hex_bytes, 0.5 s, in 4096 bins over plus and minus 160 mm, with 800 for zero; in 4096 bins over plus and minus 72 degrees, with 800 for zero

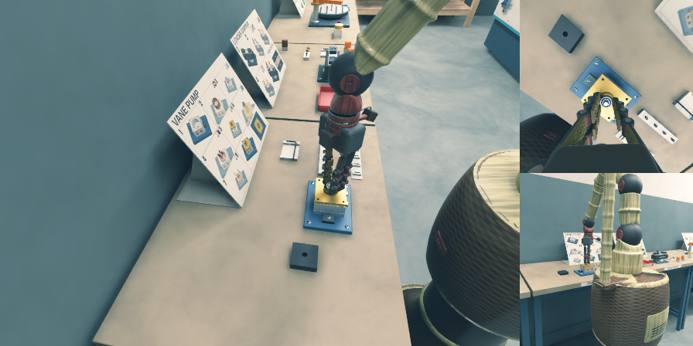R 159 518 534, 0 100 0, -53 0 85, 24. Camera 613, -3 67 74, 100 4 0

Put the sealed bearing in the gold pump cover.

803803801800800800B3D
